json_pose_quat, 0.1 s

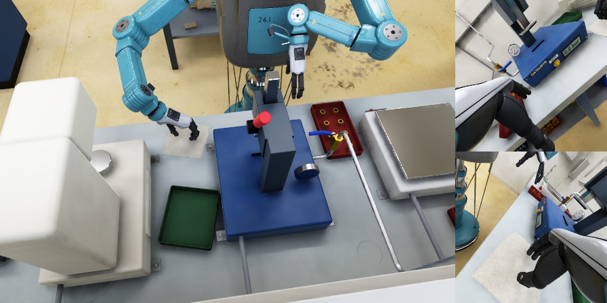R 448 -370 914, 0 0 -100, 27 96 0, 40, tips 15 19 124, 21 75 125, 4 74 125. L 325 30 974, 0 0 -100, -100 0 0, 96, tips 15 12 123, 21 -106 124, 4 -106 125. Camera 1044 -278 1776, -51 5 -86, 13 99 -2
{"right": {"position": [0.448, -0.370, 0.914], "rotation": [0.001, 0.137, 0.991, 0.002], "gripper": 0.040, "thumb": [0.015, 0.019, 0.124], "index": [0.021, 0.075, 0.125], "middle": [0.004, 0.074, 0.125]}, "left": {"position": [0.325, 0.030, 0.974], "rotation": [0.000, 0.707, -0.707, 0.000], "gripper": 0.096, "thumb": [0.015, 0.012, 0.123], "index": [0.021, -0.106, 0.124], "middle": [0.004, -0.106, 0.125]}}

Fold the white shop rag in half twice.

{"right": {"position": [0.446, -0.369, 0.896], "rotation": [0.001, 0.135, 0.991, 0.002], "thumb": [0.016, 0.019, 0.124]}}
